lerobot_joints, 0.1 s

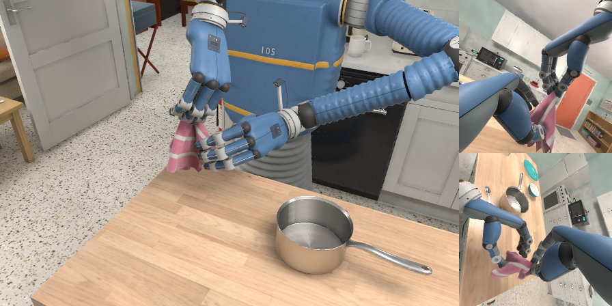R joints 131 12 58 102 -91 -56 34, 671 -11 258, 19 -44 -88, 70 68 -19, 0, tips 28 70 197, 37 94 199, 7 85 200, -22 84 194. L joints 93 45 52 125 -36 57 4, 654 27 158, 39 -85 -36, -90 -27 -34, 60, tips 26 -32 198, 37 -117 199, 7 -118 200, -22 -119 194. Torso joints 329. Camera 1427 462 737, -74 -36 -57, -43 90 1
{"right_j1.pos": 131.2, "right_j2.pos": 12.4, "right_j3.pos": 58.3, "right_j4.pos": 102.1, "right_j5.pos": -90.7, "right_j6.pos": -55.7, "right_j7.pos": 34.0, "right_grip.pos": 0, "right_thumb_x.pos": 27.6, "right_thumb_y.pos": 69.9, "right_thumb_z.pos": 197.3, "right_index_x.pos": 36.8, "right_index_y.pos": 93.6, "right_index_z.pos": 199.0, "right_middle_x.pos": 7.1, "right_middle_y.pos": 85.3, "right_middle_z.pos": 199.7, "right_ring_x.pos": -21.9, "right_ring_y.pos": 84.3, "right_ring_z.pos": 193.9, "left_j1.pos": 92.6, "left_j2.pos": 44.5, "left_j3.pos": 52.1, "left_j4.pos": 125.4, "left_j5.pos": -36.4, "left_j6.pos": 57.5, "left_j7.pos": 3.7, "left_grip.pos": 39, "left_thumb_x.pos": 26.4, "left_thumb_y.pos": -31.9, "left_thumb_z.pos": 197.8, "left_index_x.pos": 36.5, "left_index_y.pos": -117.1, "left_index_z.pos": 199.2, "left_middle_x.pos": 7.2, "left_middle_y.pos": -117.7, "left_middle_z.pos": 199.6, "left_ring_x.pos": -22.2, "left_ring_y.pos": -118.7, "left_ring_z.pos": 193.9, "t1.pos": 329.5}

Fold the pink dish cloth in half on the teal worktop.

{"right_j1.pos": 131.2, "right_j2.pos": 12.4, "right_j3.pos": 58.3, "right_j4.pos": 102.1, "right_j5.pos": -90.7, "right_j6.pos": -55.7, "right_j7.pos": 34.0, "right_grip.pos": 0, "right_thumb_x.pos": 29.9, "right_thumb_y.pos": 99.3, "right_thumb_z.pos": 184.4, "right_index_x.pos": 36.1, "right_index_y.pos": 78.2, "right_index_z.pos": 193.7, "right_middle_x.pos": 8.0, "right_middle_y.pos": 74.8, "right_middle_z.pos": 195.1, "right_ring_x.pos": -21.9, "right_ring_y.pos": 84.4, "right_ring_z.pos": 193.9, "left_j1.pos": 92.6, "left_j2.pos": 44.5, "left_j3.pos": 52.1, "left_j4.pos": 125.4, "left_j5.pos": -36.4, "left_j6.pos": 57.5, "left_j7.pos": 3.7, "left_grip.pos": 39, "left_thumb_x.pos": 26.6, "left_thumb_y.pos": -31.8, "left_thumb_z.pos": 197.7, "left_index_x.pos": 36.6, "left_index_y.pos": -117.0, "left_index_z.pos": 199.3, "left_middle_x.pos": 7.2, "left_middle_y.pos": -118.5, "left_middle_z.pos": 199.6, "left_ring_x.pos": -22.2, "left_ring_y.pos": -118.8, "left_ring_z.pos": 193.9, "t1.pos": 329.5}
